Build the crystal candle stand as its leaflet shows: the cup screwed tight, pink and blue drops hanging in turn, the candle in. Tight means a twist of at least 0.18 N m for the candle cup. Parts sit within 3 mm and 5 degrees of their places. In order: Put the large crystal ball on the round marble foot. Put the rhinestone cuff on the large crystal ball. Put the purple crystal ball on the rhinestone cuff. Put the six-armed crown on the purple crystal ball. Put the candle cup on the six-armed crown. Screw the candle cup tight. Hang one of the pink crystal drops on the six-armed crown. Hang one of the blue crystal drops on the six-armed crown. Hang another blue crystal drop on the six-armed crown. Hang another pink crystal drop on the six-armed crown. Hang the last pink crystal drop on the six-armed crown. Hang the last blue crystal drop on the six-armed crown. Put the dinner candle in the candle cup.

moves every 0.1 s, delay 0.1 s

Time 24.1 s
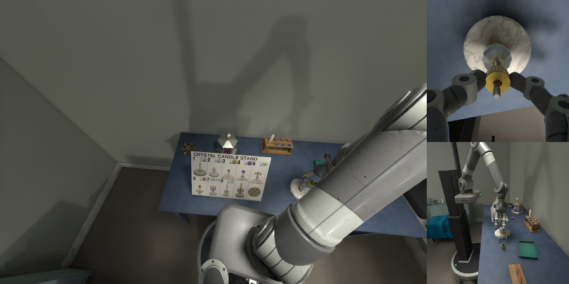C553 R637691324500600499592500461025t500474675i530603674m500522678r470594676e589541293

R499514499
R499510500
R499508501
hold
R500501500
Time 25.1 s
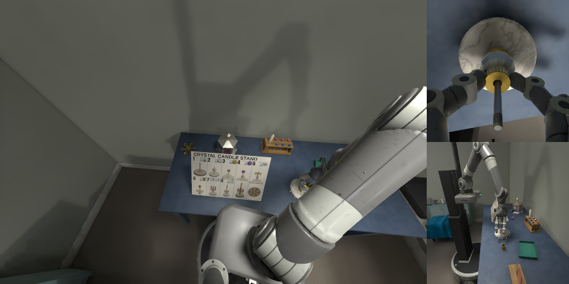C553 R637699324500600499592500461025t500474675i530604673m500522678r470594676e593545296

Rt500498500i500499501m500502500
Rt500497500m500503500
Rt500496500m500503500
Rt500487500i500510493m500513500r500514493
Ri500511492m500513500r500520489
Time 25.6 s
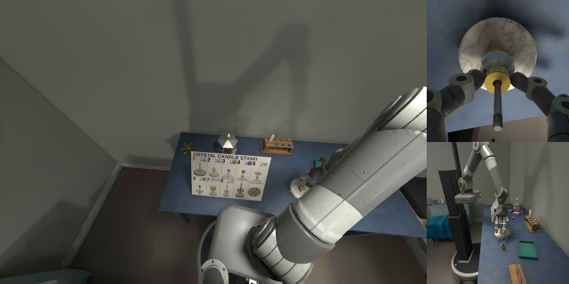C553 R637700324500600499592500461033t500470676i530604673m500527678r470594676e593546296

Rt500491500i500516488m500510500r500517490
Ri500512491r500518488
Rt500499500i500510492
Ri500506495r500510492
R500498500i500503497
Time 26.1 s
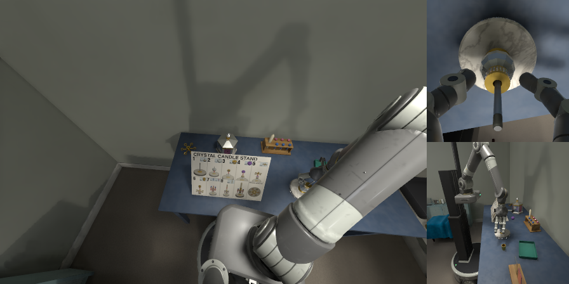C553 R637700324500600499592500461055t500460676i530622659m500538679r470622660e593546296

R500490500
R500480500r500505496
R499470500i500504497r500505496
R499464499
R499461499i500503497r500501499e482481480
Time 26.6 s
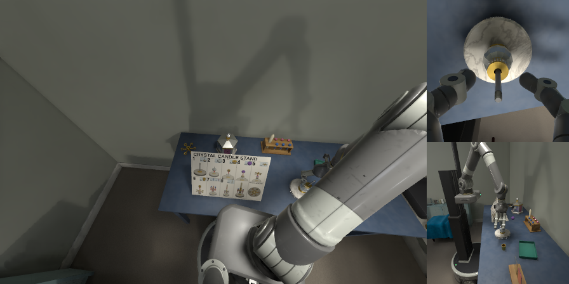C553 R637689324500600500592500461055t500460676i530623659m500538679r470625657e588541293

R496462501
R483473511
R469486523500499501500r500502498
R462496530500497501500
R460503530499497500500
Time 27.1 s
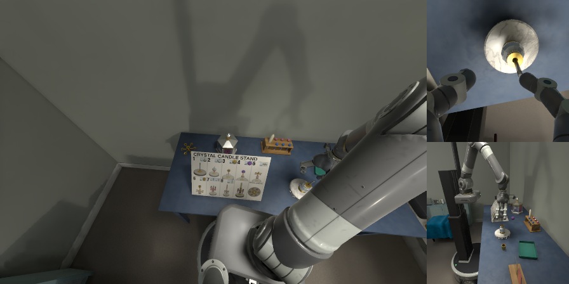C553 R627674330500600500593500462055t500460676i530625657m500538679r470623658e577532286

R458508529499498500500
R458510530500497500500
R459514529501497500500
R460517527501497501500
R460517526500497501500
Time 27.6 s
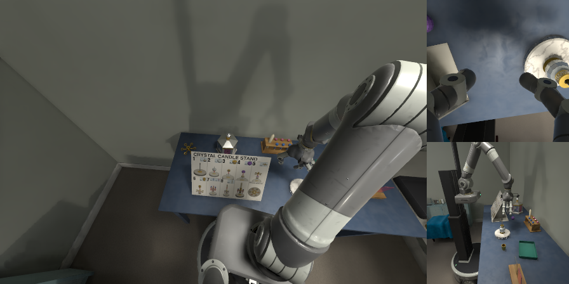C553 R604680347500600499594499467055t500460676i530625657m500538679r470623659e569533294

R460518527500497500500
R460520528501497500500
R462523527501497500500
R464526525
R467526524501498500500
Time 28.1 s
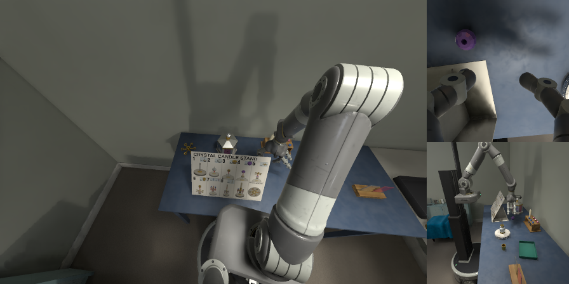C553 R582692362500600499596499472055t500460676i530625657m500538679r470623659e562540308

R473525519
R480523515501499500500
R488519509
R494514504500499501500e504509509
R498507500e506505504
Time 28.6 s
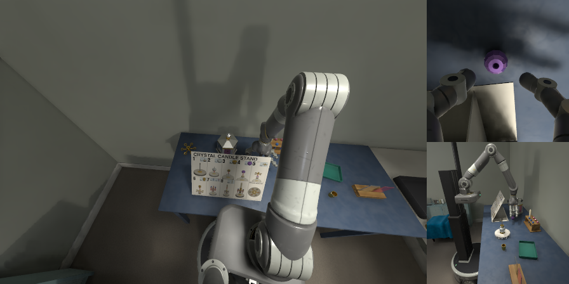C553 R571705370500600499597499474055t500460676i530625657m500538679r470623659e557550320

R500502500501500500500e503501500
hold
hold
R501508500
R501517499
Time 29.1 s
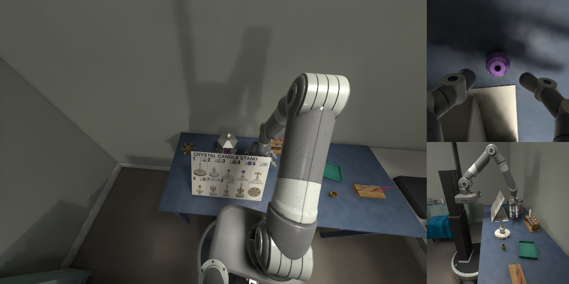C553 R570706370500600500597500475055t500460676i530625657m500538679r470623659e558551321

R499522499
R499523500
R500519499
R500514499
R500507499
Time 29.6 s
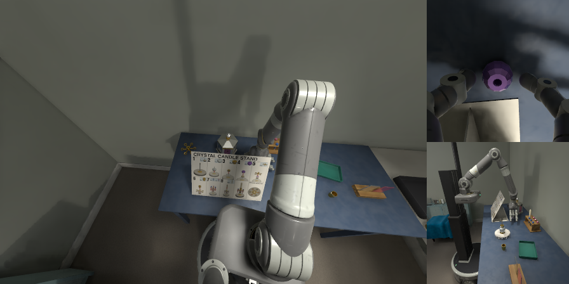C553 R570717370500600499597500475055t500460676i530625657m500538679r470623659e559558327

hold
hold
hold
R500501500t500504500m500495500r500502498
R500502500t500505500m500494500
hold
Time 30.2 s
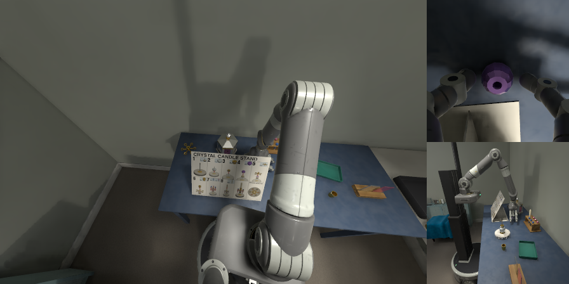C553 R570719370500600500597500475054t500460676i530625657m500538679r470623659e560560328

Rt500505500m500494500
Rt500505500m500494500
Rt500505500m500494500
Rt500505500m500494500
Rt500504499i500499501m500492498r500502498
